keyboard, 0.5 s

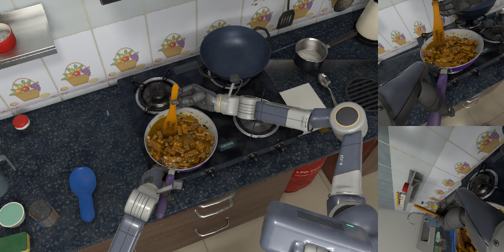R -72 1013 734, -93 -11 -35, -37 28 89, 1, tips 13 36 124, 19 50 124, 3 53 126, -13 54 123, -27 53 110. L -92 1162 501, 36 93 10, 27 -1 -96, 94, tips 15 8 124, 23 -102 125, 6 -101 125, -10 -40 66, -21 -39 59. Base. Camera 1351, -2 85 53, 100 2 0

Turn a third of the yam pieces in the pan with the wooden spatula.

R> d3 r32 s9 x1 thumb 2 0 0 index 0 1 1 little -1 0 0 L> z2
